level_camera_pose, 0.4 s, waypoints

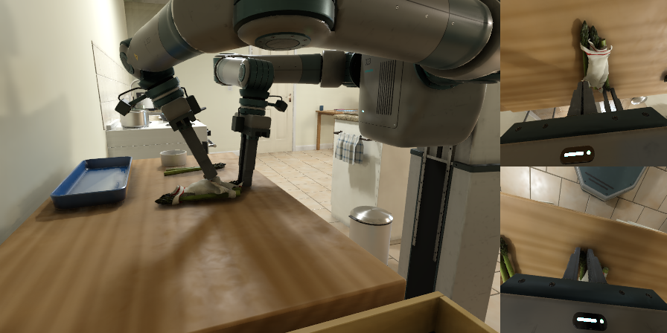R -17 216 724, -13 99 -4, 38 1 -93, 18. L -90 164 616, 40 91 13, -30 0 95, 2. Base. Camera 235, 0 24 97, 100 2 0
R496554431487599496538501407018 L478541404540591513470500595002 B500500500

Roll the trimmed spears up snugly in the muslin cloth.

R499554432487599496538501407015
